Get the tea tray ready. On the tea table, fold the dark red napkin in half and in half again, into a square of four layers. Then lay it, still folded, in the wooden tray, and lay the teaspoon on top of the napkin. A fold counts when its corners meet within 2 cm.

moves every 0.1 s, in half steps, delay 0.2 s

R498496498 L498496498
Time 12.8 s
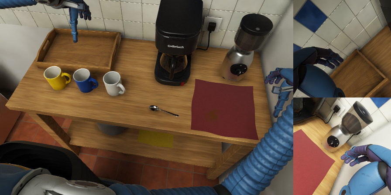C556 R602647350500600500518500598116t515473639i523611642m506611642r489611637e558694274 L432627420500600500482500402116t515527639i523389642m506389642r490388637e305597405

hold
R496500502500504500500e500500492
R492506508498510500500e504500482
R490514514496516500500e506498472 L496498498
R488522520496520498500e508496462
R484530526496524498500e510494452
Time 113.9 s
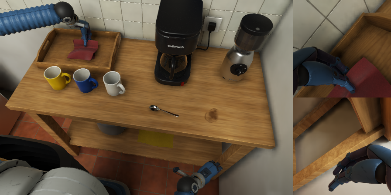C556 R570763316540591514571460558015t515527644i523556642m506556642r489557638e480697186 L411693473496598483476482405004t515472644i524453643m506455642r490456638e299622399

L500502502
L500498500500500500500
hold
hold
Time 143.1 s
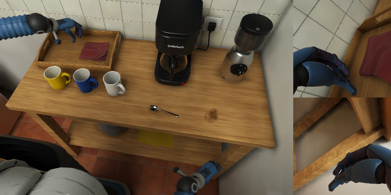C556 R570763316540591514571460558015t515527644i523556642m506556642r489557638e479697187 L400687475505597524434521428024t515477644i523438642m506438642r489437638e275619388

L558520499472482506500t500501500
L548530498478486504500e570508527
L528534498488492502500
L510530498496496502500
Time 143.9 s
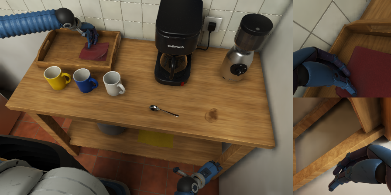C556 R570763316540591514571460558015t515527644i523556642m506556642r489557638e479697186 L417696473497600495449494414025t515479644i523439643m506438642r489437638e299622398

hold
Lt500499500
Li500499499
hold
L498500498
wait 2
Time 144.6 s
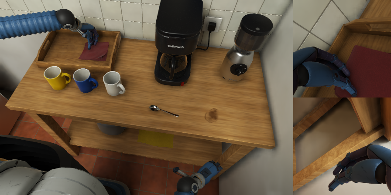C556 R570763316540591514571460558015t515527644i523556642m506556642r489557638e479697186 L417697473497600495449495414025t515479644i523438642m506439642r489437638e299622398

Li500500501
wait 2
L498500500
L498500502t501499500
L500500506m500500501
L500500512t500498500
L502500516500498498500
L502500518
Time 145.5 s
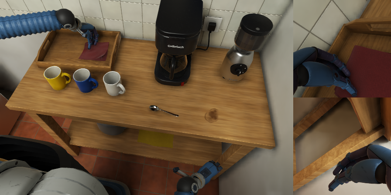C556 R570763316540591514571460558015t515527644i523556642m506556642r489557638e479697186 L417697474497600495449495414025t515479644i523439642m506439642r489437638e299623398

L502500516m500498500
L500498512i501499500
L500498508
Li501498500
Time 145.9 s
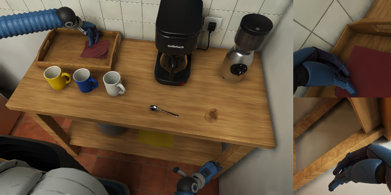C556 R570763316540591514571460558015t515527644i523556642m506556642r489557638e479697187 L418697478498600495450495414024t515478644i523439642m506439642r489437638e301623399

Lt500499500i500499500
hold
Lm501499501
hold
L498494498
L498486498
L490474496504502500500
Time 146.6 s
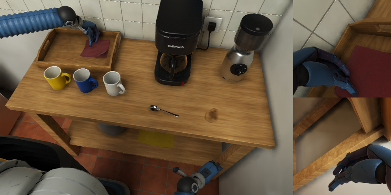C556 R570763316540591514571460558015t515527644i523556642m506556642r489557638e479697186 L418697479498600495450495414025t515478644i523438642m507438642r489437638e302623399

L478460492510506498500t500501500m499501499
L466456490516510496500
L456466492522514492500
L454478492526518492500
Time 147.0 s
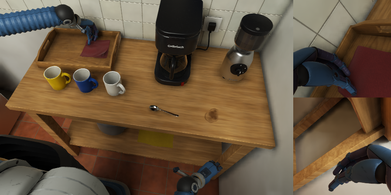C556 R570763316540591514571460558015t515527644i523556642m506556642r489557638e479697186 L416693478498600498448497415025t515478644i523438642m507438643r489437638e298621398

L452484490528518492500e428504465
L452486490528518490500e430504463
L452490490526520490500
L452494490526520490500
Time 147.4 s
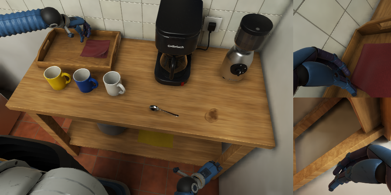C556 R570763316540591514571460558015t515527644i523556642m506556642r489557638e479697186 L407688478504599516439515422025t515478644i523438642m506438642r489437638e284621393

L452500490526520490500
L450504489528518490500
L450506489528518488500
L450510489524520488500
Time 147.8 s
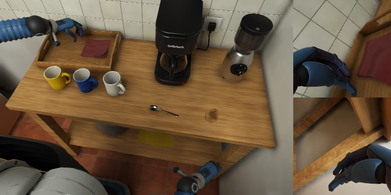C556 R570763316540591514571460558015t515527644i523556642m506556642r489557638e479697186 L398687477514593534430533436025t515478644i523438642m506438642r489437638e270623384

L454512492522518490500
L462510492520514492500
L474508494514510494500
L486502496508506496500
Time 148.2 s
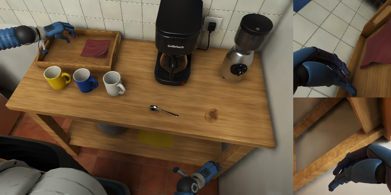C556 R570762316540591514571460558015t515527644i523556642m506556642r489557638e479697186 L388688476526584547426549453025t515478644i523438642m506438642r489437638e259629373

hold
hold
hold
L510494500496496502500t500504500i500497500m500496500r500497500
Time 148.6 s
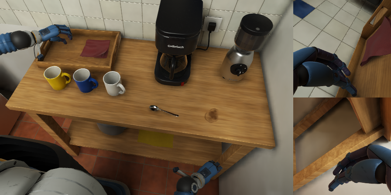C556 R570762316540591514571460558015t515527644i523556642m506556642r489557638e479697187 L385690476531580551426554461025t515478644i523438642m506438642r489437638e255633369

L520490502490490502500t500508500i500493500m500493500r500493500
L534484502484482504500
L544480502480476508500
L550478505476472510500e550492545
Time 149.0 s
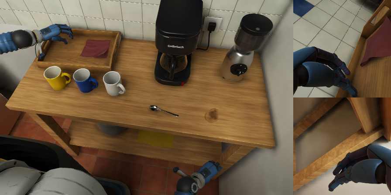C556 R570762316540591514571460558015t515527644i523556642m506556642r489557638e479697187 L386689476529582550427552457033t515482644i523435642m506435642r489434638e257632370

L552482505476470508500e556494547
L550484505476470506500
L550488503476470506500
L550488505476470506500
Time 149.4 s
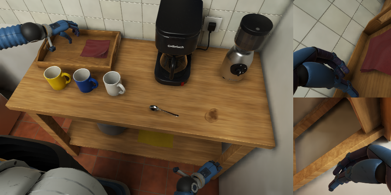C556 R570762316540591514571460558015t515527644i523556642m506556642r489557638e479697187 L395686477516590540435540436040t515486644i523431642m506431642r489430638e267631379

L550492505476470506500
L550496507476470504500
L552498507478470502500
L552502505478470502500e582502537
